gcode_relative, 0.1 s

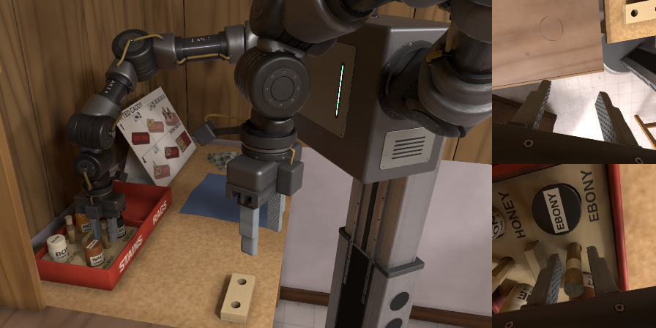R 562 -244 78, -1 -1 -100, -84 54 0, 32. L 369 264 371, 0 0 -100, -83 -56 0, 55. Base. Camera 572 669 683, -36 -83 -42, -92 38 3

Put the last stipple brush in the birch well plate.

T1 G91 G1 X-0.1 Y-0.9 Z14.9 A0.0 B0.0 C0.0 S33.5
T2 G91 G1 X-0.1 Y-7.7 Z-7.3 A0.2 B0.0 C-0.4 S42.5
